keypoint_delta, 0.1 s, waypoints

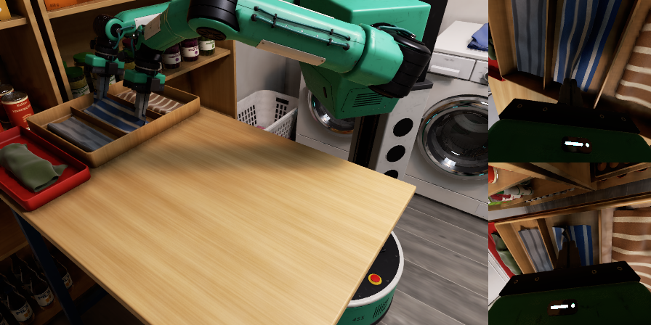R -460 493 1067, -24 93 -27, 57 36 74, 2. L -308 493 942, -24 93 -27, 57 36 74, 2. Base. Camera 551, 0 58 81, 100 1 0

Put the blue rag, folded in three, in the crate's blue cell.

R510515512493494494488493487 L511515512488494487493495494 B500500500
